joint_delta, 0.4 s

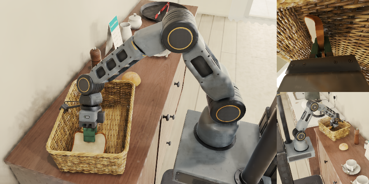R joints -14 29 104 39 54 -26, 479 200 48, -12 49 -86, 21 -84 -50, 11. Torso joints 505. Camera 158 674 727, 22 -73 -65, -95 -30 1

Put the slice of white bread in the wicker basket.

R529509501491503475521
